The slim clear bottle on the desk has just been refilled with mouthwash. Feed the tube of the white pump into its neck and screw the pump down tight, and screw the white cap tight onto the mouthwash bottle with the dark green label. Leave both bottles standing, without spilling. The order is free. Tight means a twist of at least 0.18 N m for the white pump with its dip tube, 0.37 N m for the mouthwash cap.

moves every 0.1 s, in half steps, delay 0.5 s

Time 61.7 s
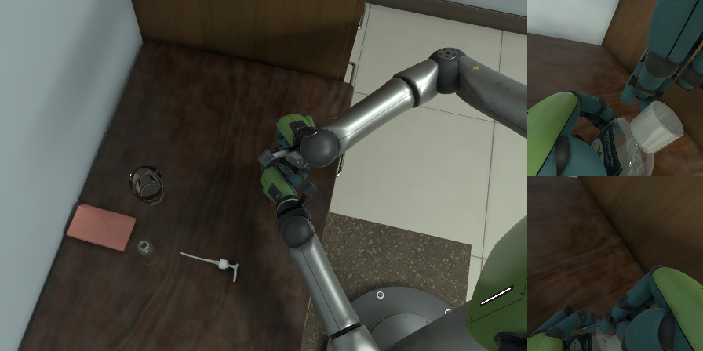C566 R520794398498600500472499596000t514557616i522547624m504553625r490543556l478541552e602749419 L523811397542547578587503451060t512495624i525422625m507419625r490457556l478458551e559792270

R503490497499430498500e551474541 L500500500
R505494496502426499500r500500502e555472540
R505498496500426500500m500501500r500500502e556476536
R506500498500426500500
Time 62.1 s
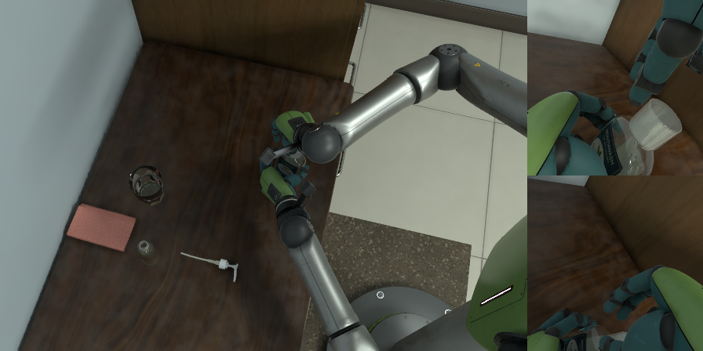C566 R519788397499600499455500589051t514514624i524580626m505580626r490541563l479539558e603746421 L522812397542547578587503451060t513495624i524421625m507419625r490457556l478458551e559791271

R506500498500426500500r500499501
R506500498500426500500
R506500500499426498500
R506500500499426498500
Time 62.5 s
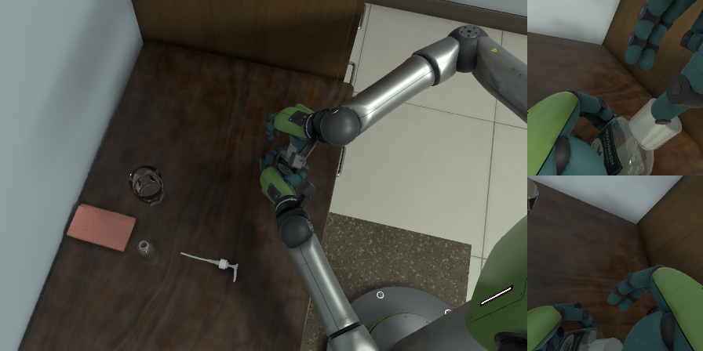C566 R520787397499600500419500558058t515511624i524583626m507583625r490541565l478539560e614740429 L522812397542547578587502451060t513495624i524421625m507419625r490457556l478458551e559791271

R504500499500428500500
R502500501500428500500
R502500501498446501500
R500498500
